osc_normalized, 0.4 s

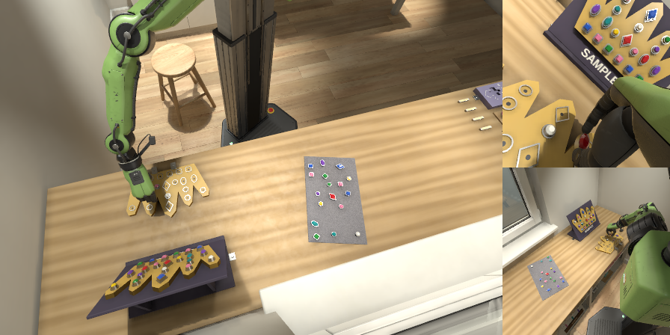R 146 -706 60, -2 -8 -100, 93 -37 2, 12, tips 15 28 124, 15 65 125, 7 44 67, -10 41 59. Base. Camera 579 -661 882, -29 30 -91, 71 71 0

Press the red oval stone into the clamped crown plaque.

[-0.258, -0.012, -0.026, 0.064, 0.036, -0.090, 1.00, 0.000, 0.000, 0.000, 0.000, 0.000, 0.000, 0.000, 0.000, 0.000, 0.000, 0.000, 0.000, 0.000, 0.000, 0.000]
